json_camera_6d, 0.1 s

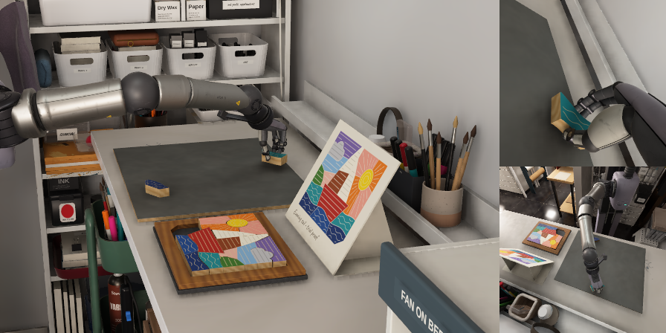R 57 -32 2060, 6 91 40, 62 -35 70, 22, tips 12 21 104, 20 56 106, 6 57 105, -8 34 50. Base. Camera 675, 0 -95 -32
{"arm": {"position": [0.057, -0.032, 2.060], "rotation": [-0.779, -0.205, 0.593, 0.624, -0.348, 0.699], "gripper": 0.022, "thumb": [0.012, 0.021, 0.104], "index": [0.020, 0.056, 0.106], "middle": [0.006, 0.057, 0.105], "ring": [-0.008, 0.034, 0.050]}, "base": [0.000, 0.000, 0.000]}

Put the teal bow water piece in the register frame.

{"arm": {"position": [0.056, -0.049, 2.034], "rotation": [-0.677, -0.247, 0.693, 0.733, -0.310, 0.606], "gripper": 0.008, "thumb": [0.014, 0.033, 0.101], "index": [0.019, 0.049, 0.104], "middle": [0.005, 0.052, 0.104], "ring": [-0.008, 0.034, 0.049]}, "base": [0.000, 0.000, 0.000]}
